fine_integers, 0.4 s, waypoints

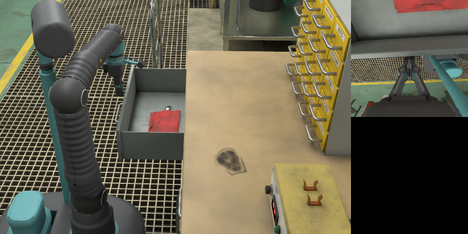R 132 349 114, 3 0 -100, -2 -100 0, 0. Camera 402 -1144 1044, -3 82 -57, 100 4 0
13207,34914,11397,31380,-240,548,0

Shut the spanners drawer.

15153,34963,9136,31319,37,1897,0
